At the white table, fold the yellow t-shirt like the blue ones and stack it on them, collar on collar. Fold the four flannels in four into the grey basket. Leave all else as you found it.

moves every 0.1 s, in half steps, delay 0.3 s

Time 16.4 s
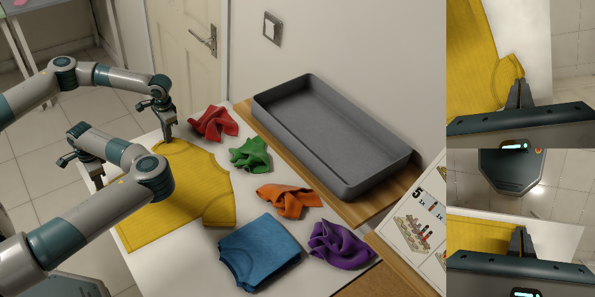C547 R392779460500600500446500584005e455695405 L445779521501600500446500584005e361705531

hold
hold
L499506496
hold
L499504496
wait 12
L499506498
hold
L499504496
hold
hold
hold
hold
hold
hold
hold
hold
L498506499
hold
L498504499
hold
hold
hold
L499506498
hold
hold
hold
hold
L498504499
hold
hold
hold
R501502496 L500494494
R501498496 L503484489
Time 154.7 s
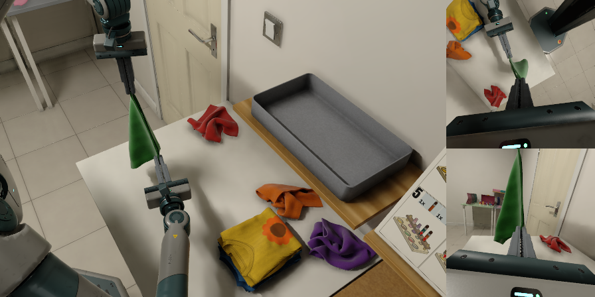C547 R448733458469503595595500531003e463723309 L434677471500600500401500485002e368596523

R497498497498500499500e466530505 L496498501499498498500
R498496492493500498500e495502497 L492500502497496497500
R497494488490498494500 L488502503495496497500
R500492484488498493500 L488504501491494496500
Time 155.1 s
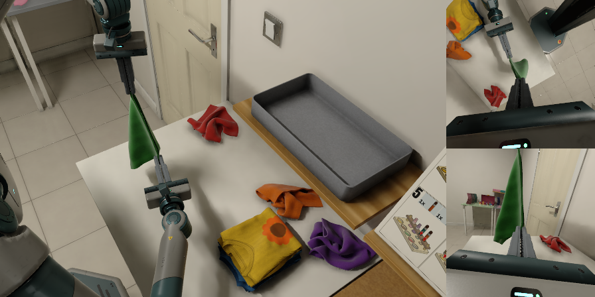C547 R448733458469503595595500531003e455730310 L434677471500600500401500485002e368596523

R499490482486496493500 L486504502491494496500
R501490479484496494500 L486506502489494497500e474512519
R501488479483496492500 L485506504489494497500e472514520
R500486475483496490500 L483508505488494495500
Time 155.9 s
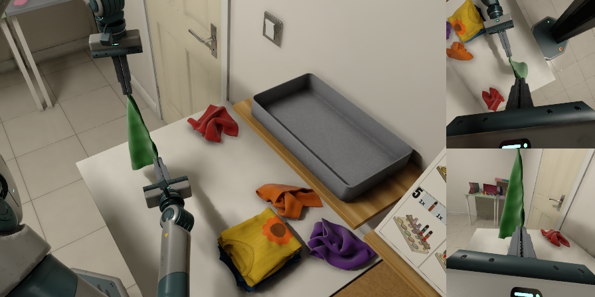C547 R449731452468519593594498533003e470714305 L430679472504599490402502479002e359600529

R500480469477494490500 L479516506486490493500
R499476467477494490500 L479516508484490494500
R499474467474494488500 L479518506484492494500
R499474467474494488500 L479520506484490494500
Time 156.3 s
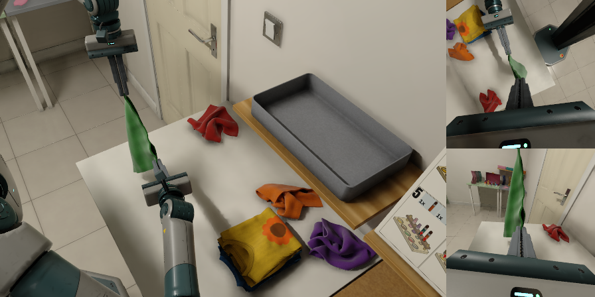C547 R449728447466534588593497537003e477703303 L427682473509598482404503473002e352605534

R499472467474494486500 L479522506483490492500
R497472468474494486500 L479522506483490492500
R497470468475494486500 L479524506483490492500
R496468468474494488500 L478524504482490494500
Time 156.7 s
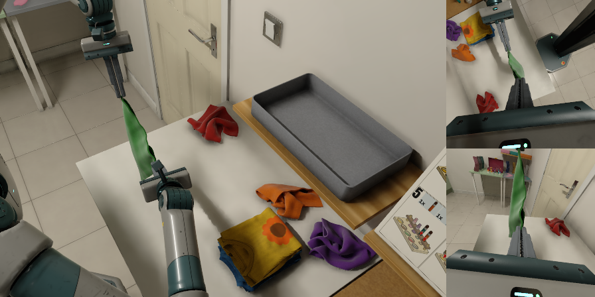C547 R449724442466547582592497540003e481694303 L424685474512596475405504468002e344611539

R496468468474494488500 L480526503484490494500
R496466470474494488500 L482526503484490494500
R495468472474492488500 L484526500483490492500
R495468474476492488500 L484526500483490492500
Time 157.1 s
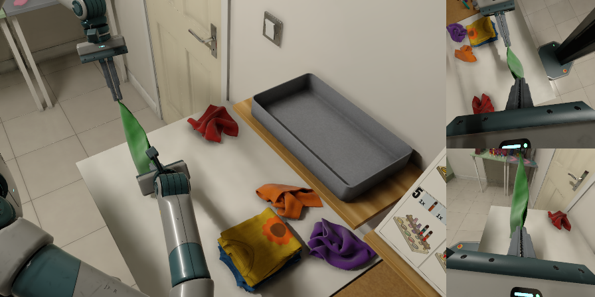C547 R449719436468562572590496543003e486687305 L421690475518592465408504462002e336618542

R493468475476494488500 L485524498483490492500
R494470477476494488500 L486524495484490494500
R492470477477494490500 L486522495484490494500
R492472479477494490500 L488522495486492493500
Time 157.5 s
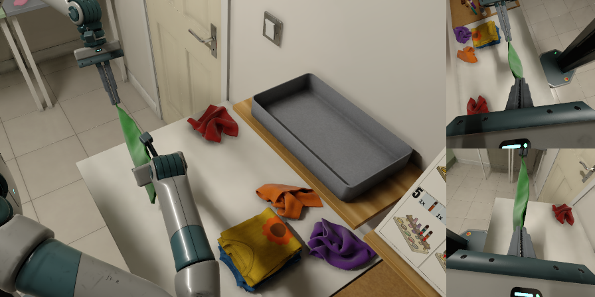C547 R449714432470574561588496547003e490679310 L418694476524587458410504456002e328625545

R493474481478494489500 L488520495486492495500
R491476484478494489500e519454549 L490520494488492495500
R491478484481496491500 L492518494488492495500
R492480486481496493500 L492516494488492495500
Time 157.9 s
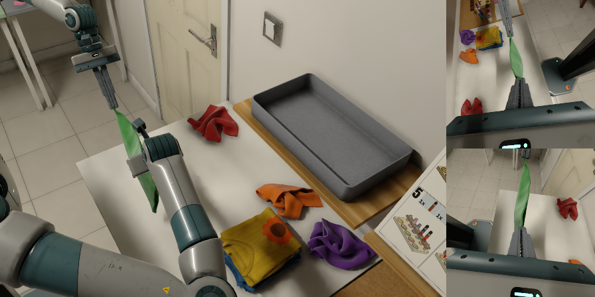C547 R448709429474583550587497550003e494672318 L417698475529582452412503452002e322632546

R492480486483496492500 L492514492488494495500
R494482487483496492500 L492512492489494497500
R495484489486496493500 L494510491491494496500
R495486489486496493500 L494510493493494496500
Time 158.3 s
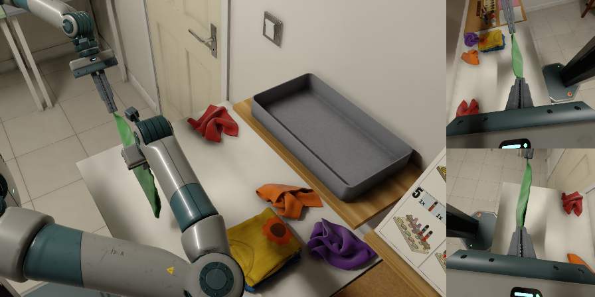C547 R447706427476588541585499552003e496666325 L416701475533579448414502448002e317636546

R495488491 L497506495495496497500
hold
R497496497498500499500
hold
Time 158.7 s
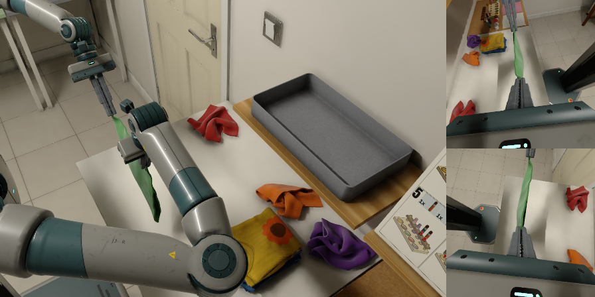C547 R446704425479592533584500554003e497661330 L415703474537575445416501446002e314639546

hold
hold
hold
hold
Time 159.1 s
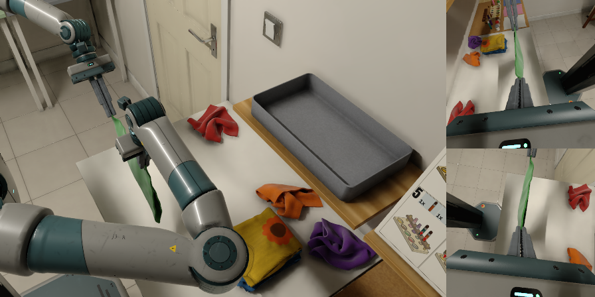C547 R446703425480593531584500554003e498661331 L415703473537574444416501445002e314639546

L499498496
hold
hold
L499500496
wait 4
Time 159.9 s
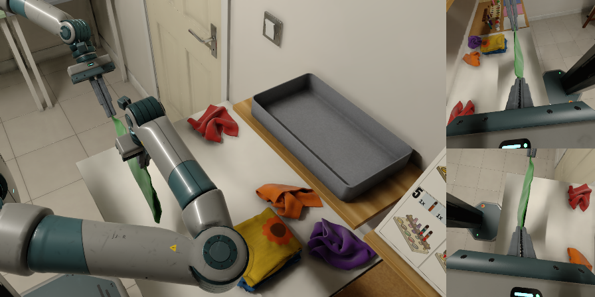C547 R446703425480593531584500554003e497661331 L415704473537575444416501445002e314639546

R499498496499498498500 L498498499501500502500
R501498496497498497500 L498498499503500503500
R500498494495498495500 L496498501505500505500
R500498494493500496500 L496498501508500506500
R502500493490500494500 L497498503510500506500
R502498493490500494500 L497498503510500506500e520476499
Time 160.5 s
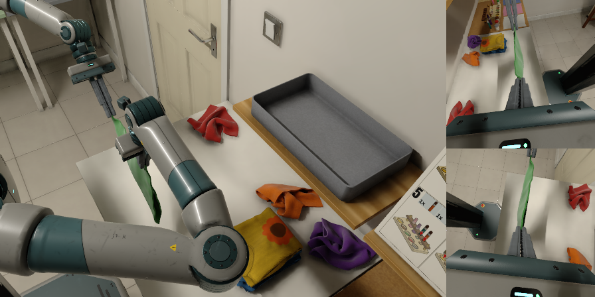C547 R446703425481593530584500554003e498660332 L415704473536575445416500445002e315638546

R502498493490498492500 L497498503510500506500
R502498493490500492500 L496498501510500506500
R500498494492500494500 L496498501508500506500
R502498493493500496500 L496498501508500506500
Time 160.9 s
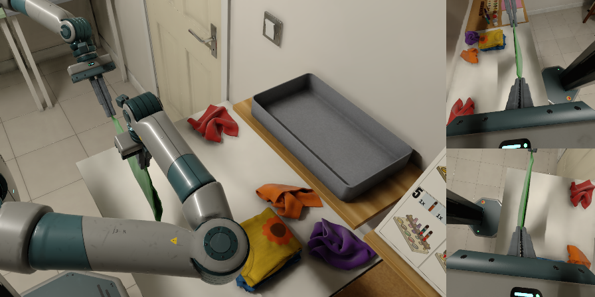C547 R446703424483595526584500554003e498658336 L414704474533579449416500446002e317635546

hold
hold
hold
R498498494495500495500 L498498501507498504500
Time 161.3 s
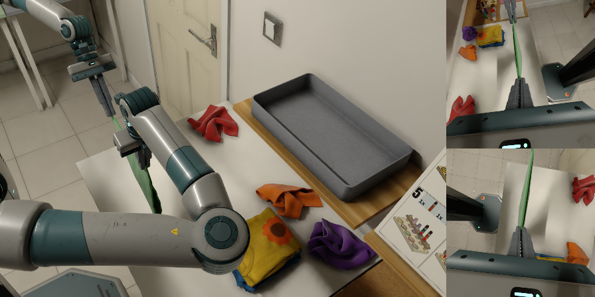C547 R446703424486597521584500554003e498656339 L414704474531582452416500446002e320633546

R498498494492500494500 L498498501512498507500
R501498496487500491500 L498500499517500510500
R501498496485500490500 L498502499520500513500
R501498496482498488500 L498502499523500515500
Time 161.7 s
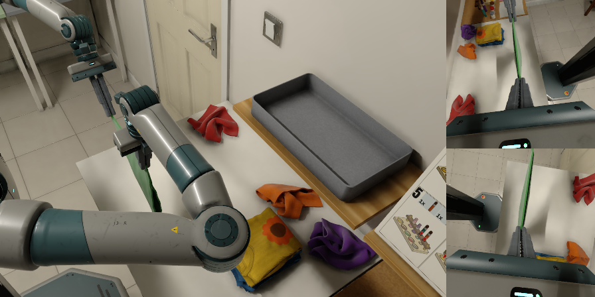C547 R446703424487597520584500554003e498655341 L414704474530583453416500445002e321631546

R501496496482498486500 L498502499525500516500
R501496496480500487500 L498502499527500517500
R501494496479500485500 L498502499528500519500
R500494494477500485500 L498502499528500519500
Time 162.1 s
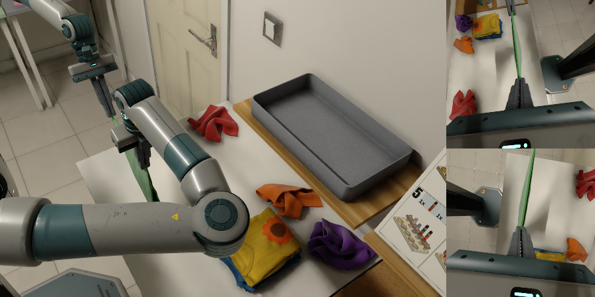C547 R446703424492599512584500555003e498652348 L414704474524590463416500445002e329626545

R500496494479500485500 L498500499527500517500
R500494494480500487500e489464553 L498500499527500516500e577448469
R498496494482500486500e488458547 L498500499525500516500e575436461
R499494496484500488500e488452540 L497500497523500515500e571416450
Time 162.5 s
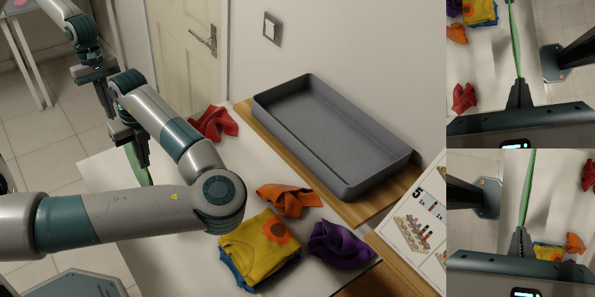C547 R447703424500600501584500555003e497647358 L414705474515596476416499446002e342618542

R500496494487500491500e490458532 L498498499520500511500e562400438
R500496494490500494500 L496498501e542418447
R500498494 L496498501507498504500e523452469
hold
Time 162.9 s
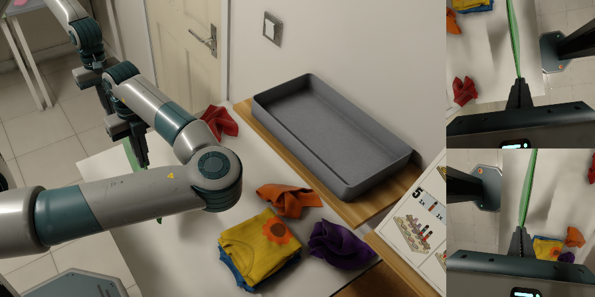C547 R446702424507599491584499554003e495640365 L414705474507599488416500446002e353605534

hold
L497500503502500501500
hold
R500500494499498498509
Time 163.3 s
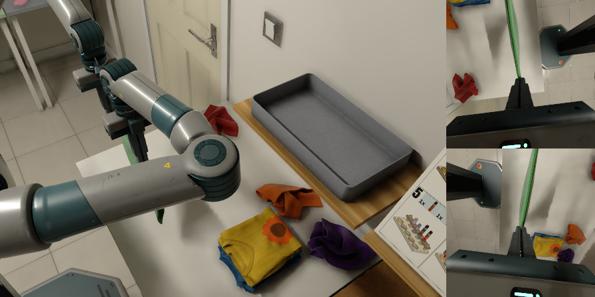C547 R446702424508599488584500554003e494639366 L414705474505600492417500445002e355599530

Re499490498 L496498499
Re499480496
R500498494498500501509e498474494
R502498493e498474492
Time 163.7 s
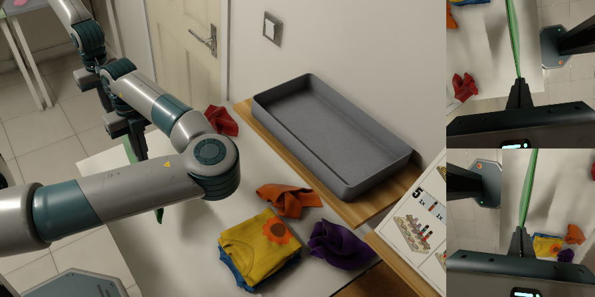C547 R447702424508599488584500555004e494638366 L414705474505600493416500445002e355599530

R502498493
R504498493
R502498491
R502498491
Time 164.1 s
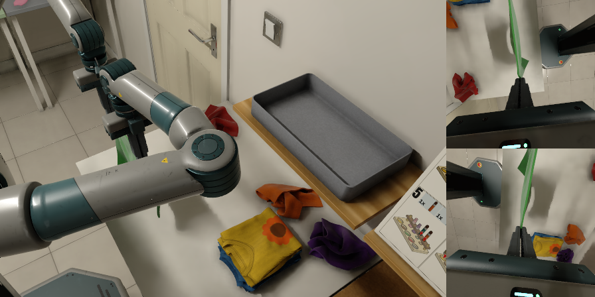C547 R447702423508599488584500555004e494634365 L414705474505600493416500445002e355599530

hold
R502498493
hold
hold
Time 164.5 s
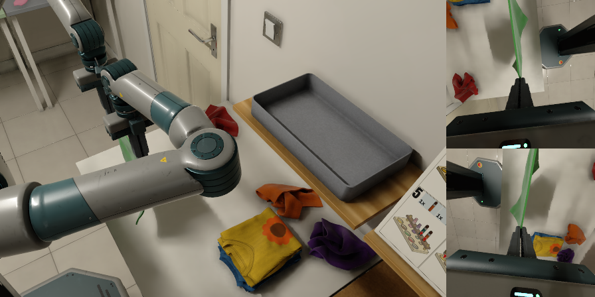C547 R447702423508599488584500555004e494634364 L414705474505600493416500445002e355599530

hold
hold
R499500496504500501490 L496500499498500499500
R497500497507500504500 L498500499495500497500
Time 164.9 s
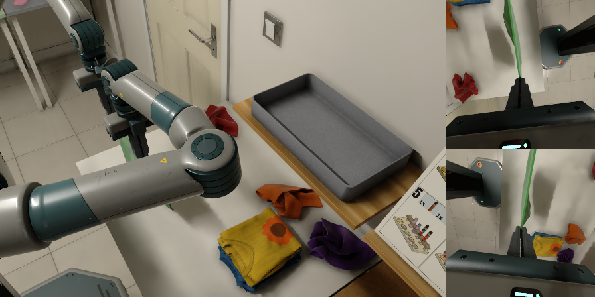C547 R447702423508599488584500555004e494634364 L414705474505600493416500445002e355599530

R498498499512500507500 L498500499491500496500
R498498499513500509500 L499498496490500494500
R498498499513500509500 L499498496490500492500
R498498499513500509500 L499498496490502492500
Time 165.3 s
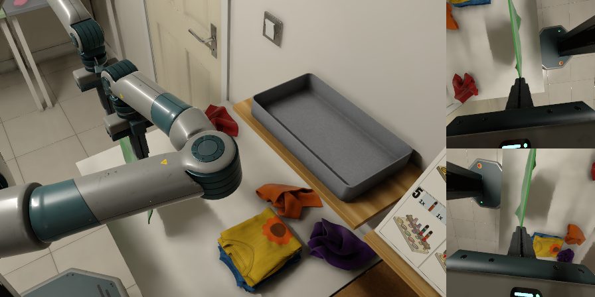C547 R447702423506599492584500555003e495635362 L414705474507599490416500445002e353601532

hold
hold
hold
hold
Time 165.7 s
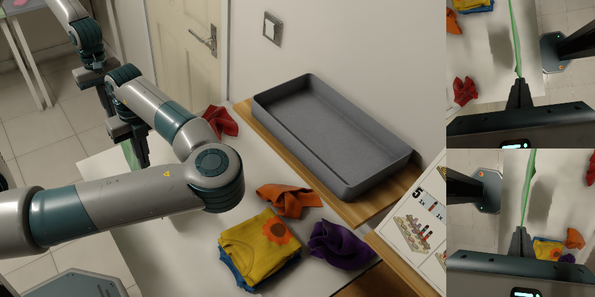C547 R447702423501600499584500555003e496637356 L415705474510598484416500446002e348604535

hold
hold
hold
hold
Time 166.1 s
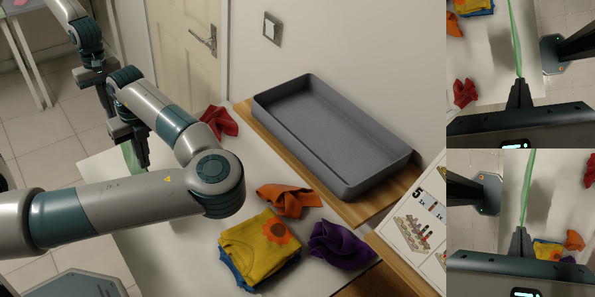C547 R447702423501600499584500555003e496637355 L415705474511598483416500446002e348604535

hold
hold
hold
hold
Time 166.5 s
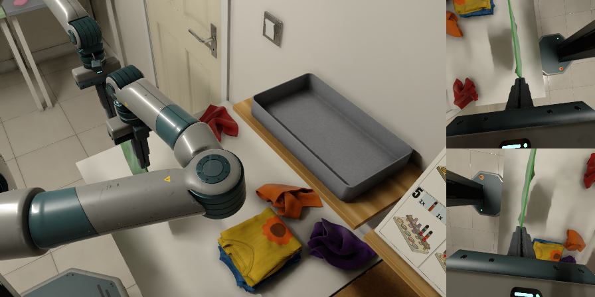C547 R447702423501600499584500555003e496637355 L415705474511598483416500446002e348604535

hold
hold
hold
hold
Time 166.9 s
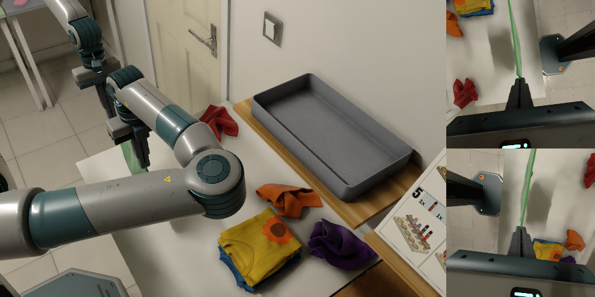C547 R447702423501600499584500555003e496637355 L415705474511598483416500446002e348604535

hold
hold
hold
hold
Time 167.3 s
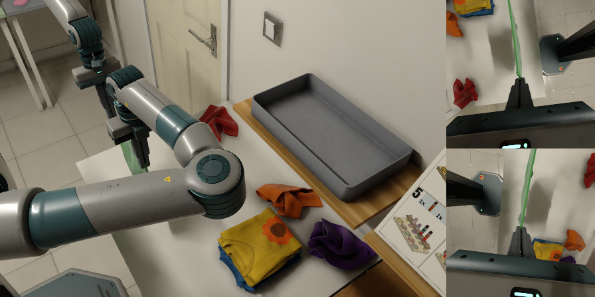C547 R447702423501600499584500555003e496637355 L415705474511598483416500446002e348604535

hold
hold
hold
hold
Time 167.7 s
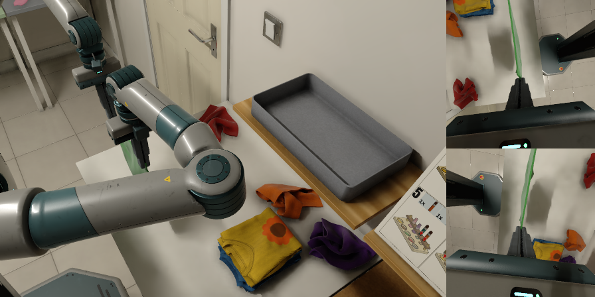C547 R447702423501600499584500555003e496637355 L415705474511598483416500446002e348604535

hold
hold
hold
hold
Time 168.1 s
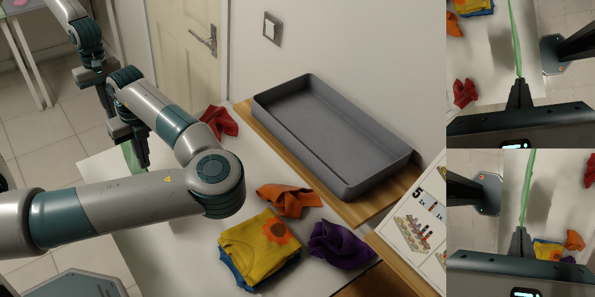C547 R447702423501600499584500555003e496637355 L415705474511598483416500446002e348604535

R499512498 L499510498
R499524498 L499522498
R499536498500502500500 L499534498500498500500
R502540499 L502538499
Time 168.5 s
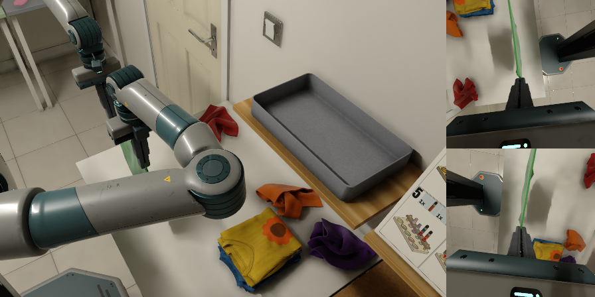C547 R447702423501600499584500555003e496637355 L415705474511598483416500446002e348605535

R502542501 L502540501
R505544503502500501500 L505542503499500498500
R507542504 L510540506e520524505
R512542507 L517540510
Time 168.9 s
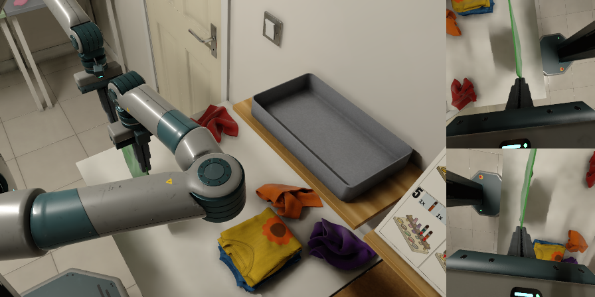C547 R447708423500600499584500554003e497642356 L415710474511598483416500445002e351608536

R525540514 L529536517e525538508
R534540520 L537536523e521554515
R545538527 L545536529
R548538531 L548538531
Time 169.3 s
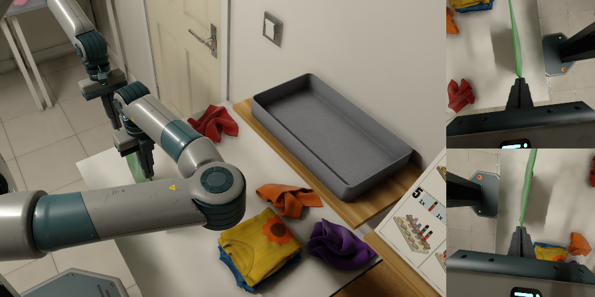C547 R449716425500600500584500554003e497648355 L418718475511598483416500446002e354612537

R548540531 L548540531
R547542529 L545540529
R547542529 L545540529
R547542529 L545540529
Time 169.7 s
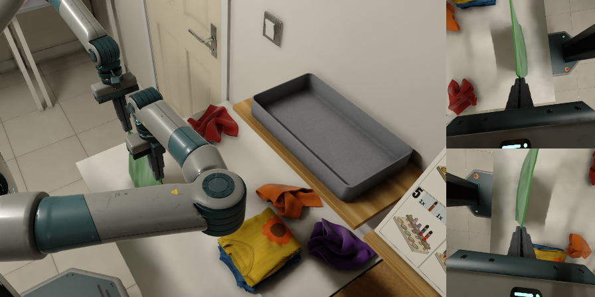C547 R457723430499600500584501554003e497652355 L426725480511598482416499445002e358620538

R548542531 L546542531
R548542531e496520516 L545542529
R547544529 L545542529e537532492
R547542527 L545542527e535532493
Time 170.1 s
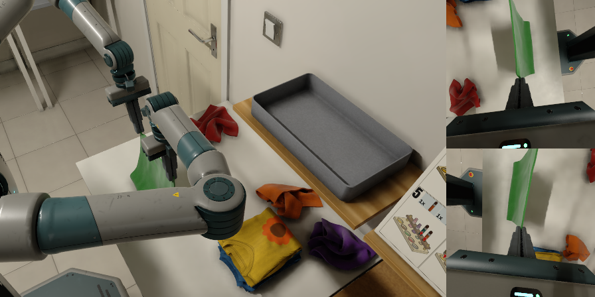C547 R464729434499600500584501554003e497657357 L432731485511598482416500446002e363626538

R545542527501500498500 L543542528e533536493
R545542527 L543542528501500498500e529538494
R542542526503500495500 L540542526e531534492
R542542526 L540540525503500495500e527534493
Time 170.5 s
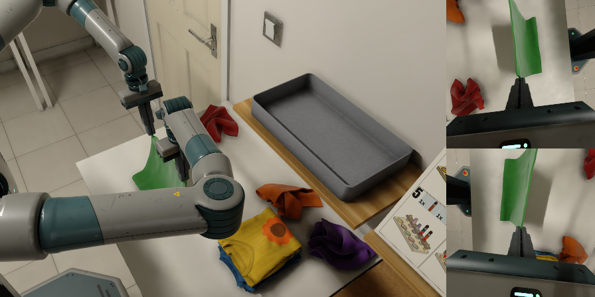C547 R473738440499600500584501554003e496660359 L441739490511598482416500445002e368631537

R539540523503500495500 L537538523e530532490
R537538521503500495500 L535536524503498495500
R532534520 L530534521503498497500
R532532520503500495500 L530534519503500497500
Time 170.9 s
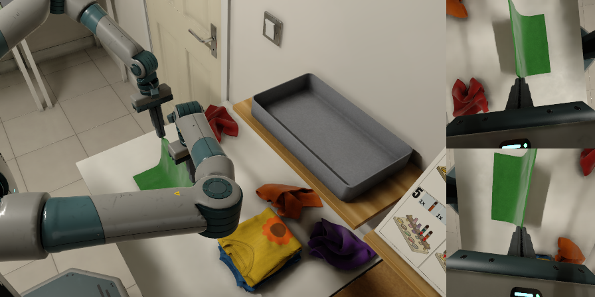C547 R480745445501600501584499554003e495664362 L448746495513598483416501446002e373637536

R530530519503500497500 L527530517503500497500
R527530516503500497500 L525528516503500497500
R522526513 L523524515
R520522511 L518522512
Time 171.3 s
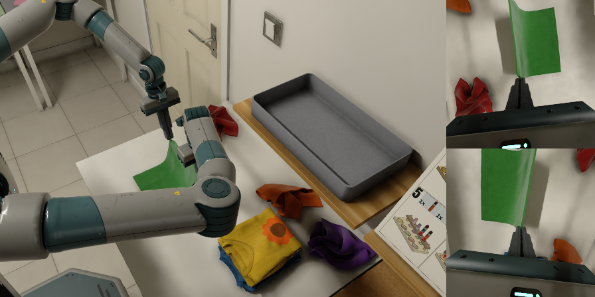C547 R485750448503600502584497554003e494667364 L453752498514598484416503445002e376641535

R512514507501500498500 L513514509501500498500
hold
hold
R499498498
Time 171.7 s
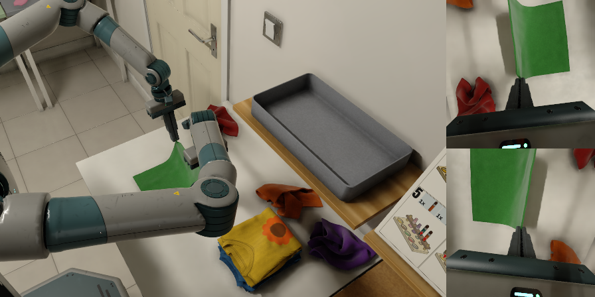C547 R490755451504600503584496554003e493669366 L457757501515598485416504445002e378645534

hold
R499498498
hold
R497498497 L498498499
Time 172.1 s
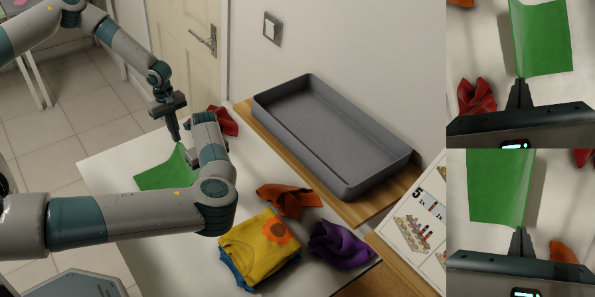C547 R490756451504600503584495554003e493669366 L457757501515598485416505445002e378645534

R492496492503500495500 L492494494503500497500
R486492487504500493500 L486492487505500495500e486502508
R480490480506500490500 L478488481508500490500e478508512
R477490477507500488500 L475488476508500490500e469516517
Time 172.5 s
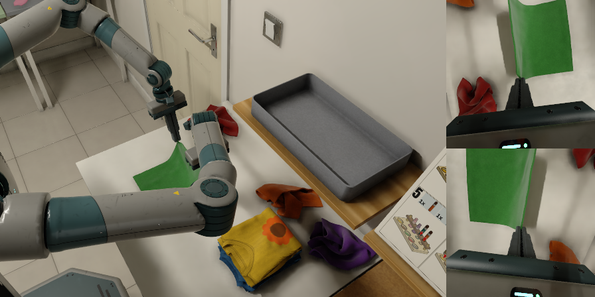C547 R489756451505600503584494554003e493669366 L457757501516598486416506445002e378645534

R473492476509500487500 L472490474509500487500e465524518
R473492476510500485500 L470490475509500487500e460530521
R470494475510500485500 L468492473510500485500
R466494474510500483500 L466492472510500483500
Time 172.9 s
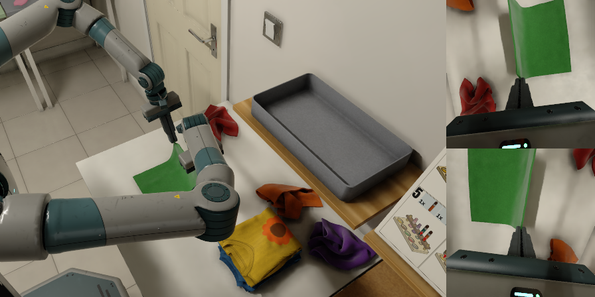C547 R486755448511599507583487554003e494669361 L454755498521597489417512446002e373646537

R463498471510500483500 L463498469512500482500e453560517
R462500473512500482500 L463498469512500482500e430612519
R464504473513500480500 L463502471513500480500e412656513
R462508475513500480500 L463506477513500478500e407662502
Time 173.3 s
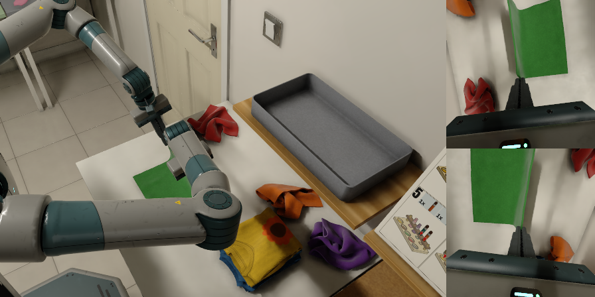C547 R480754443521597514581475553003e495669357 L448754493531595496418524447002e366650540

R460512474513500478500 L461512479515500477500e410658489
R460518474515500477500 L458518476516500475500e413648478
R457524472515500477500 L458522474516498475500e419636470
R460524474517500477500 L458524474518498474500e422622465
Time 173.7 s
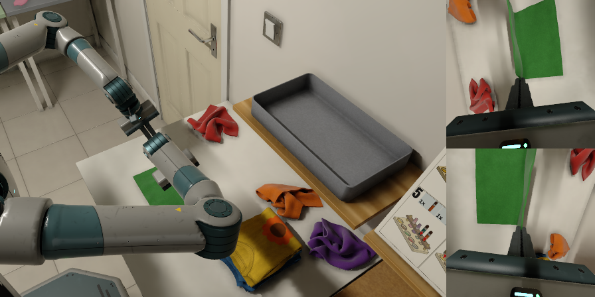C547 R474756439532592521577462550003e495673354 L442756488542591502422537450002e352675541

R460526474515500477500 L460526474517498477500e428606463
R462526475513500478500 L460528474515500477500e431592460
R465528476513502480500 L462530475513500480500e436578463
R465530476511502480500 L465530476514500482500e438570463
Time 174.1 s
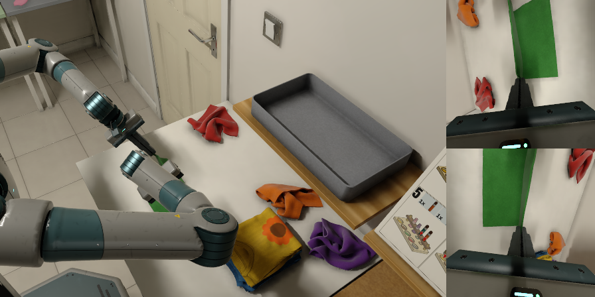C547 R468760435544585529571448546003e493681354 L435760484554584510428552453002e339696536

R465530478512500482500e489508544 L467530478512500482500e442564460
R466528482510500485500e498442606 L471530479512500484500e441562458
R473528483508500485500e494396655 L472528481510500485500e441560456
R477528483505500488500e477394670 L474528482509500487500e440558454
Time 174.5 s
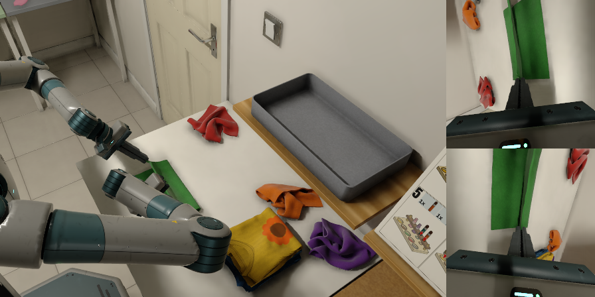C547 R462765431553578534566437542003e489690356 L429765481562577516434562457002e328708530

R482526480504502491500e461420654 L475528484507500488500e442550455
R485524481504502491500e454450628 L477526485508500490500e448542460
R485522483e457480594 L479524485506500490500e455534464
R486520487502502493500e466506559 L484520486506500492500e462530467
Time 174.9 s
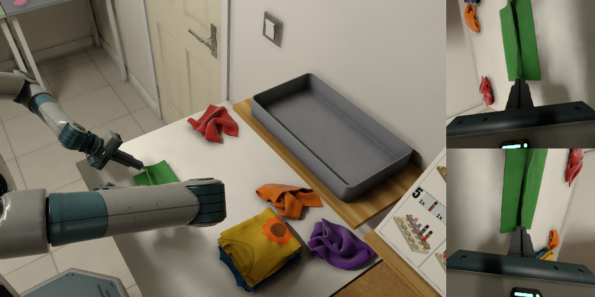C547 R458769430557573538561432540003e487675381 L425769479567572519438568460002e318718523

R487514491500502494500e479518529 L487516489e470522475
Re487516514
R495502497499502498500 L497504495501500498500
hold
